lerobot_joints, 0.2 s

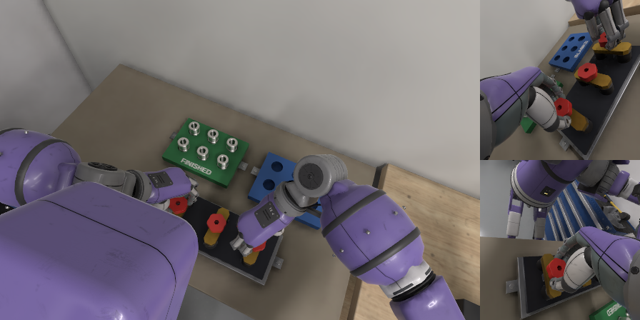R joints 144 39 -104 97 142 -86 -89, 423 -94 101, 0 -1 -100, -80 60 -1, 33, tips 14 22 124, 24 70 125, 6 70 125, -10 41 63. L joints 147 57 -97 138 78 -68 58, 422 95 101, 0 1 -100, -87 49 1, 32, tips 17 -24 124, 24 -71 125, 6 -72 125, -10 -41 63. Torso joints 332. Camera 262 -84 709, 46 15 -87, 42 -91 7
{"right_j1.pos": 143.6, "right_j2.pos": 38.9, "right_j3.pos": -103.9, "right_j4.pos": 96.8, "right_j5.pos": 142.4, "right_j6.pos": -86.5, "right_j7.pos": -89.0, "right_grip.pos": 34, "right_thumb_x.pos": 13.7, "right_thumb_y.pos": 21.7, "right_thumb_z.pos": 124.1, "right_index_x.pos": 24.0, "right_index_y.pos": 69.9, "right_index_z.pos": 125.1, "right_middle_x.pos": 5.9, "right_middle_y.pos": 69.6, "right_middle_z.pos": 125.1, "right_ring_x.pos": -9.8, "right_ring_y.pos": 40.7, "right_ring_z.pos": 63.2, "left_j1.pos": 146.7, "left_j2.pos": 56.5, "left_j3.pos": -96.9, "left_j4.pos": 138.0, "left_j5.pos": 78.0, "left_j6.pos": -67.6, "left_j7.pos": 57.5, "left_grip.pos": 34, "left_thumb_x.pos": 16.8, "left_thumb_y.pos": -23.9, "left_thumb_z.pos": 123.9, "left_index_x.pos": 24.0, "left_index_y.pos": -70.9, "left_index_z.pos": 125.2, "left_middle_x.pos": 5.6, "left_middle_y.pos": -71.8, "left_middle_z.pos": 125.0, "left_ring_x.pos": -10.2, "left_ring_y.pos": -40.5, "left_ring_z.pos": 62.9, "t1.pos": 331.5}

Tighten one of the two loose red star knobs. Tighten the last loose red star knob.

{"right_j1.pos": 146.7, "right_j2.pos": 47.1, "right_j3.pos": -106.3, "right_j4.pos": 105.4, "right_j5.pos": 140.0, "right_j6.pos": -71.7, "right_j7.pos": -69.2, "right_grip.pos": 19, "right_thumb_x.pos": 18.9, "right_thumb_y.pos": 51.6, "right_thumb_z.pos": 114.6, "right_index_x.pos": 22.3, "right_index_y.pos": 55.6, "right_index_z.pos": 121.4, "right_middle_x.pos": 5.6, "right_middle_y.pos": 55.5, "right_middle_z.pos": 119.8, "right_ring_x.pos": -9.8, "right_ring_y.pos": 40.7, "right_ring_z.pos": 60.2, "left_j1.pos": 142.6, "left_j2.pos": 60.6, "left_j3.pos": -94.8, "left_j4.pos": 131.5, "left_j5.pos": 93.2, "left_j6.pos": -57.7, "left_j7.pos": 20.5, "left_grip.pos": 19, "left_thumb_x.pos": 16.7, "left_thumb_y.pos": -51.4, "left_thumb_z.pos": 115.0, "left_index_x.pos": 21.7, "left_index_y.pos": -54.0, "left_index_z.pos": 121.3, "left_middle_x.pos": 6.1, "left_middle_y.pos": -55.8, "left_middle_z.pos": 120.0, "left_ring_x.pos": -10.2, "left_ring_y.pos": -40.5, "left_ring_z.pos": 60.5, "t1.pos": 331.9}
